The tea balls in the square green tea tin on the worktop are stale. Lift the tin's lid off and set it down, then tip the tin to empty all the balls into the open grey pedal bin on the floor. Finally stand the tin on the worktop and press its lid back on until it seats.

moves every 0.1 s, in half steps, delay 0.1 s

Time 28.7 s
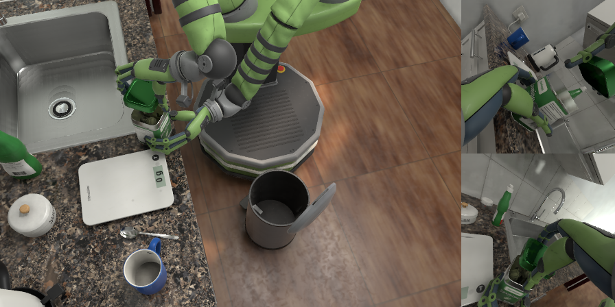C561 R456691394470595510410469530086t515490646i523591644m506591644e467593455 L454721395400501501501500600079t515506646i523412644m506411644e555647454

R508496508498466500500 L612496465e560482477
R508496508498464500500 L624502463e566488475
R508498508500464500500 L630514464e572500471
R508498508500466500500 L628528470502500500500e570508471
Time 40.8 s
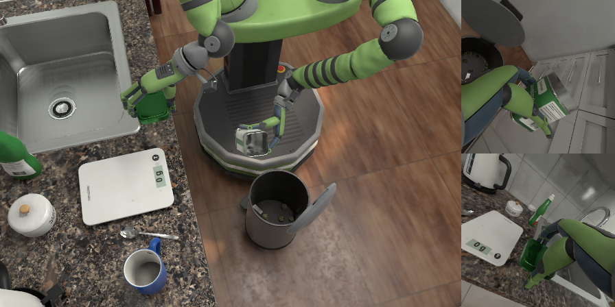C561 R459703395474597499407475473082t515494647i523590644m506590644e463589463 L521779419411510456461433563081t515508644i523412644m506412645e612684437

R490426496510500494500 L438372471458500481500e432418497
R494448500508500496500 L438374471458498481500e434420501
R498466502t500524503m500486498 L438372473460498482500e434418507
L438374473460498484500
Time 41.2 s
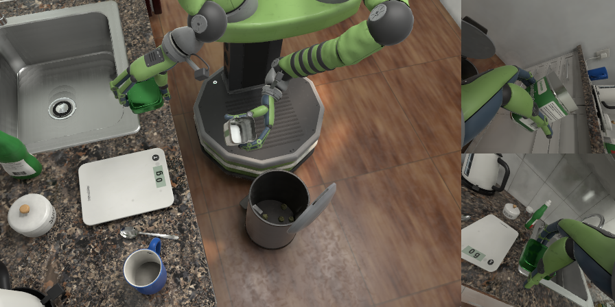C561 R457689394478597506406481471082t515494647i523590644m506590644e461586472 L509755413412509453454457578081t515508644i523412644m506412645e600671437

L438374473460500484500
L436376471460498484500
L428380473462498484500
L420392471464494488500
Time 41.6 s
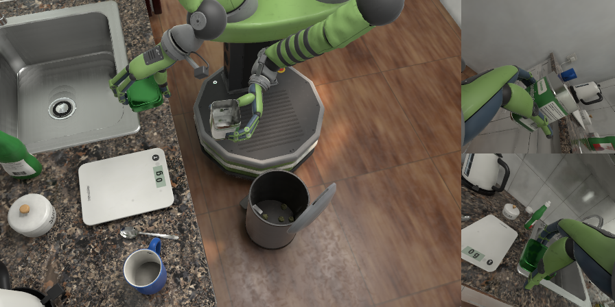C561 R457688394478597507406481471083t514492647i523590644m506590644e461586473 L499734408413507451450481585081t515508644i523412644m506412645e590657439

R500498502 L416412473470494492500
L416432477478492496500
L430454483484492500500
L446468487490494502500
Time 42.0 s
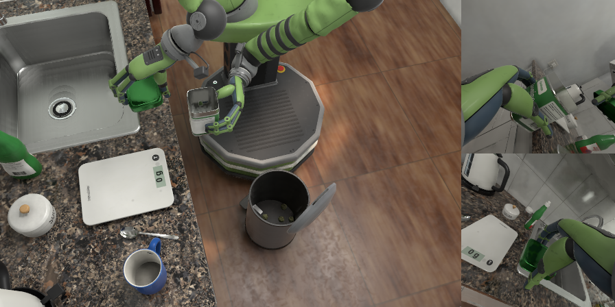C561 R457688394478597507406481471083t514492647i523590644m506590644e461586473 L486721404415503447447497585081t515508644i523412644m506412645e579651443

Rt502524504m500487498 L470484494494496502500
hold
hold
hold
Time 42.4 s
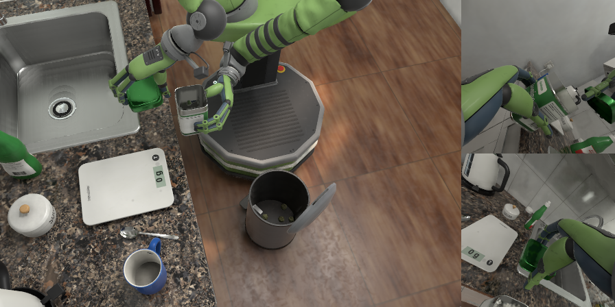C561 R457688394478597507406481471084t514491646i523590644m506590644e461586473 L479717402417500445445500583081t515508644i523412644m506412645e574651444

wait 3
L502496502
hold
hold
L482498498
L462498492
L432500485
L416500479
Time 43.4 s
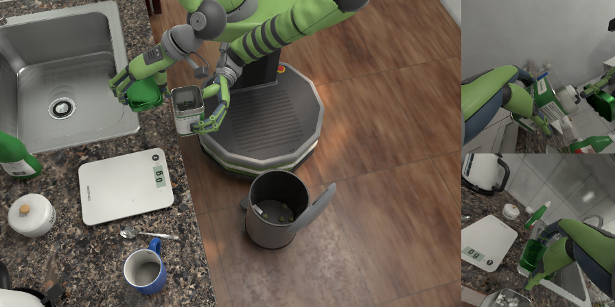C561 R457688394478597507406481471084t514491646i523590644m506590644e461586473 L475717401417500445445500583081t515508644i523412644m506412645e572652444

L408502477
L410504477
L428510481
L448518487
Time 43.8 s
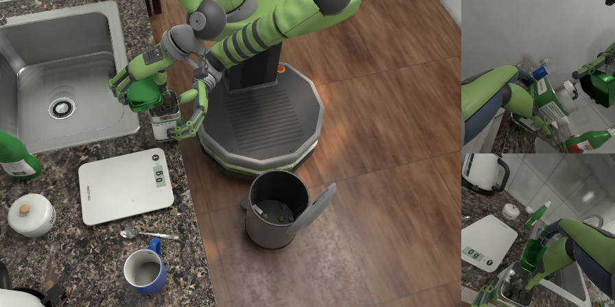C561 R457688394478597507406481471084t514491646i523590644m506590644e461586473 L460718397417500445445500583081t515508644i523412644m506412645e563657447

L474522494
Rt503525504 L488520500
L498512502
hold
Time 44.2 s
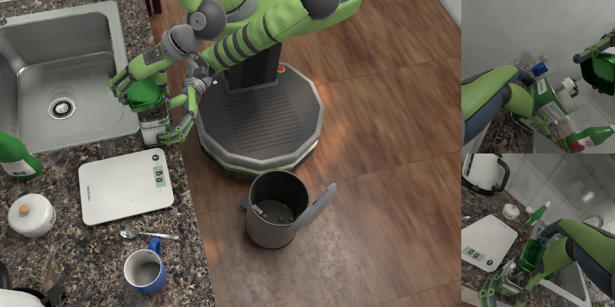C561 R457688394478597507406481471084t515491647i523590644m506590644e461586473 L455721396417500445445500583081t515508644i523412644m506412645e557662449

hold
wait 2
R502512502
R502526502t500524504
R502538502
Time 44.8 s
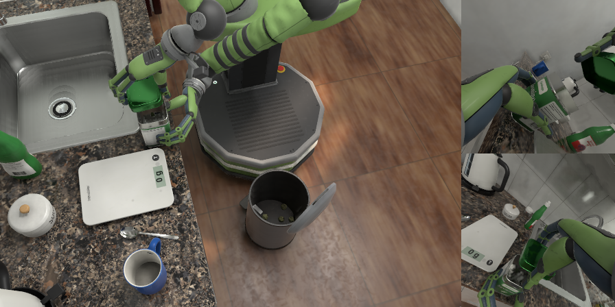C561 R457688394478597507406481471083t515492647i523590644m506590644e461586473 L455722396417500445445500583081t515508644i523412644m506412645e557663449

R502542502
R502542502
R502542502498502500500
R502542500
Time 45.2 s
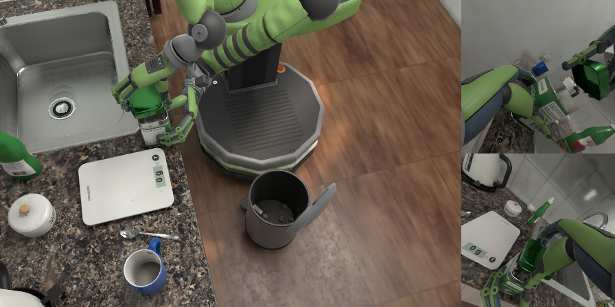C561 R457695394478597507406481471083t515493647i523590644m506590644e462587468 L455722396417501445445500583081t515508644i523412644m506412645e557663449

R502540502
R502532504
R504522508
R508510512
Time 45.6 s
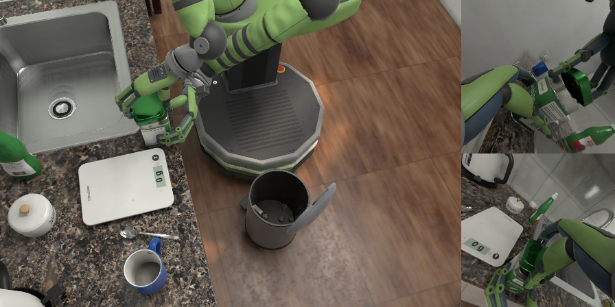C561 R457702393478597506406481472083t515493647i523590644m506590644e462589463 L455722396417501445445500583081t515508644i523412644m506412645e557663449

R510502514
R510500514496500502500
R506500512494500502500
R506504510490500506500t500522503
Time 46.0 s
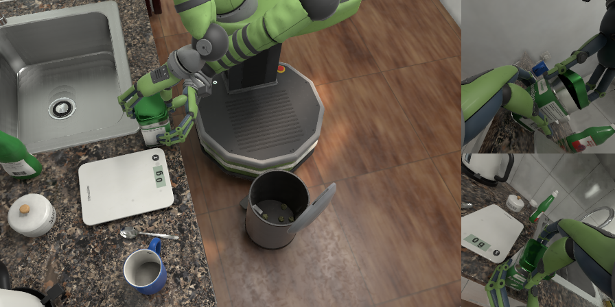C561 R458704395478597506406481472082t515493647i523590644m506590644e463589463 L455722396417500445445500583081t515508644i523412644m506412645e557663449

R506506508486500508500
R506508508484500510500
R504508508484500510500
R502508506486500508500
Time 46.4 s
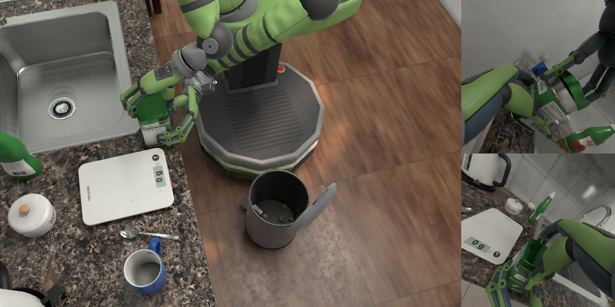C561 R458705396474597499407475474084t514491646i523590644m506590644e464589463 L455722396417500445445500583081t515508644i523412644m506412645e557663449

R502508504490500506500
R500508500494500504500
R500510498
R500512498
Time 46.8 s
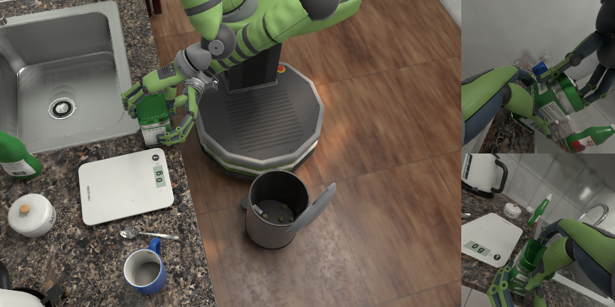C561 R458707395470595492408470476085t514491646i523590644m506590644e464590461 L455722396417500445445500583081t515508644i523412644m506412645e557663449

R500514500
R502516502t502523504
R502518502
R502522502
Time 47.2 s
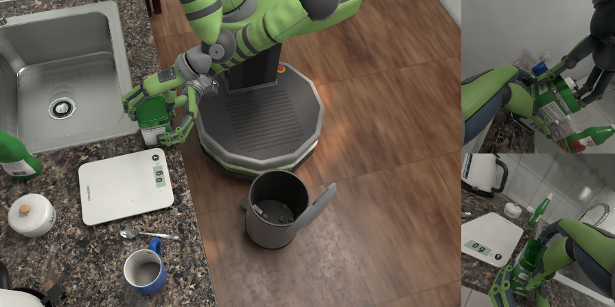C561 R458708395470595492408469476085t514491646i523590644m506591644e465591459 L455722396417501445445500583081t515508644i523412644m506412645e557663449

R502524502
Rt502529504i499479497m500488498
hold
hold
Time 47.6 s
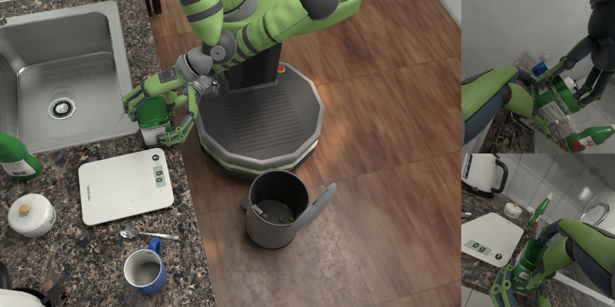C561 R458709395469595491408468476083t513493647i523591644m506591644e465592458 L455722396417500445445500583081t515508644i523412644m506412645e557663449

hold
R500508504
R502500504t502519503i499483499m500490499 Lt501485504i499515499m500508499
R502498504t500506501i500494500m500496500 Lt500495502i500505500m500503500
Rt500499500i500501500m500501500 L502498502t500501502i500499500m500499500
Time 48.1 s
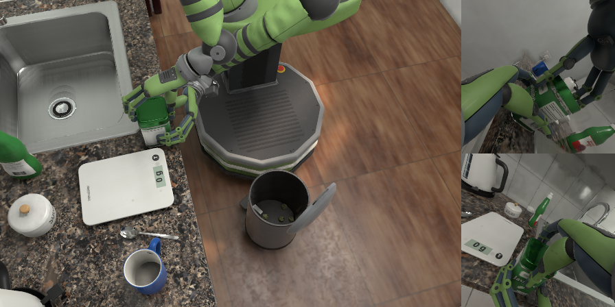C561 R458709395470595492408469476081t514496648i523592643m506592644e465592458 L455722396417500445445500583081t515508645i523412644m506412645e557663449

Rt500498497i500501500m500501500 Lt500499501i500499500
Ri500501500m500501500 Lt500496500i500498500m500498500
Rt500500498i500501500m500502500 Lt500500499i500498500m500497500
R500498502t500496500i500505500m500506500 Lt499510498i500492500m500492500
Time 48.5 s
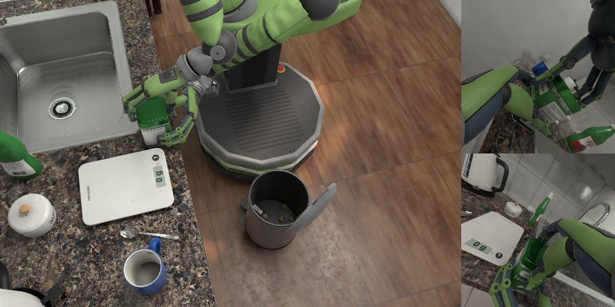C561 R458709395470595492408469476092t513489644i523596643m506596644e465591458 L455722396417501445445500583083t515508646i523410645m506410645e557663449

Rt501494500i500507500m500508499 Lt500512498i499486499m500486499
Rt502490498i500507500 Lt500516496i500489499m500490499
Ri500502500m500502500 Lt500508498i500496499m500496499
Rt500495499m500499500 Lt500501500
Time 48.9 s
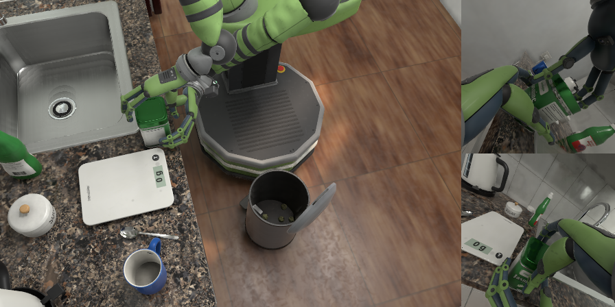C561 R458709395470595492408469476105t514483644i523603643m506604643e465591458 L455722396417500445445500583108t515520643i523397644m506397644e557663449

Rt500498499 Lt500498500
Rt500499499 Lt500498500
hold
hold
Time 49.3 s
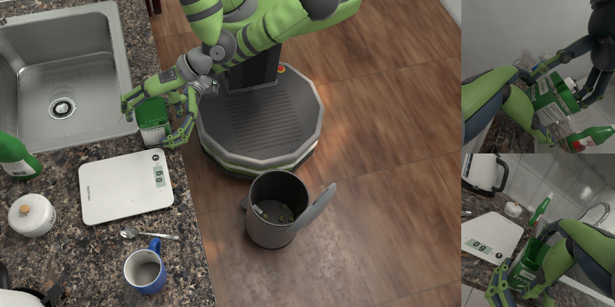C561 R458709395470595492408469476109t515479643i523603643m506603643e465591458 L455722396417500445445500583108t515521643i523398644m506397644e557663449

hold
R502494502
R502480502
R502458502
R510428504
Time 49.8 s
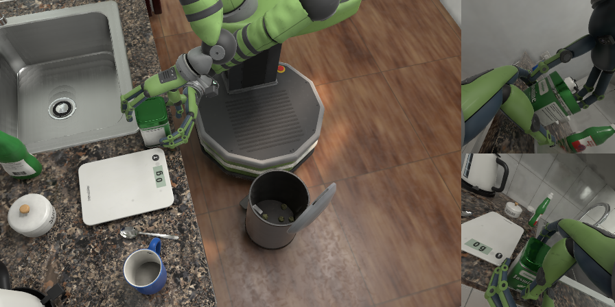C561 R458709395470595492408469476109t515479643i523603643m506603643e465591459 L455722396417500445445500583108t515521643i523398644m506397644e557663449

R522406508t500498500i500502500m500502500 L504498504
R546398515i500503500m500503500 L518496508
R566404523i500501500m500502500 L538494512
R584420527t500496499i500504500m500504500 L566492519
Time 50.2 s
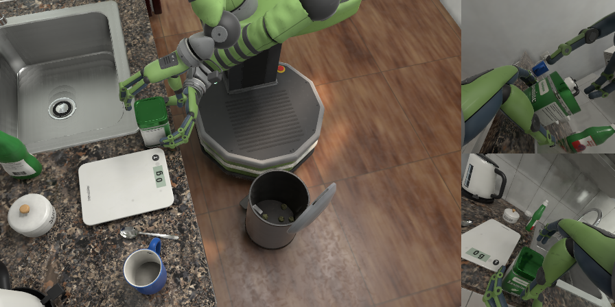C561 R460698395470595492408469476111t515478642i523604643m506604643e464587468 L455722396417500445445500583108t515521643i523398644m506397644e557663448

R588434527t500498499i500502500m500502500 L588492525e550462485
R582448525500500500500t500496498i500505500m500505500 L604490531e562458483
R566460521m500503500 L612492533
R542476515 L610494533
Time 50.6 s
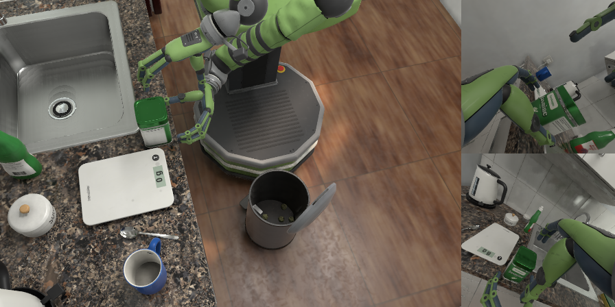C561 R475683399470595492408469476118t515475641i523608644m506608644e466584473 L468721399417500445445500583108t515521643i523398644m506397644e565657446

Rt501499500 L602496531
R506496504t501500501 L588498527
L570498523
L544498517
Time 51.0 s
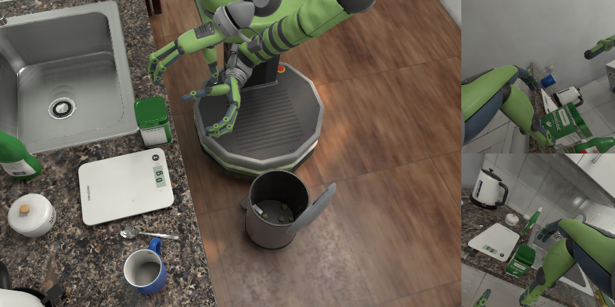C561 R480681401470595492408469476118t515472641i523610644m506610644e467584473 L486720404417501445445500583108t515521643i523398644m506397644e576652443

L522498508
hold
hold
hold
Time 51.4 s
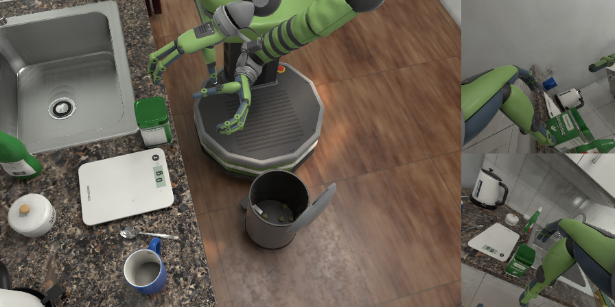C561 R480681401470595492408469476118t516473641i523610644m506610644e467584473 L491721406417501445445500583108t515521643i523398644m506397644e580651443

hold
hold
hold
hold
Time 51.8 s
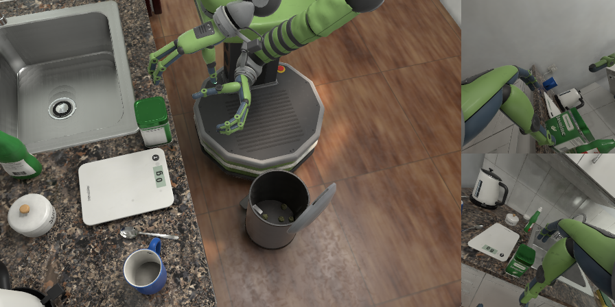C561 R480681401470595492408469476118t516473641i523610644m506610644e467584473 L491721405417500445445500583108t515521643i523398644m506397644e580651443

hold
hold
hold
hold
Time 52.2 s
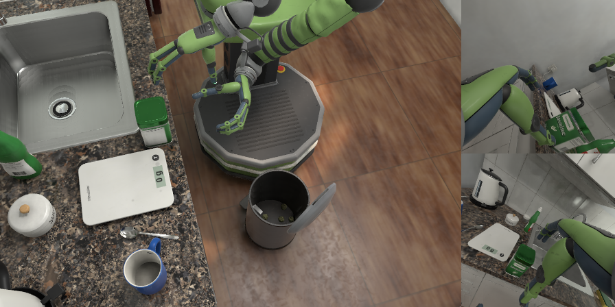C561 R480681401470595492408469476118t516473641i523610644m506610644e467584473 L491721405417500445445500583108t515521643i523398644m506397644e579651443

done
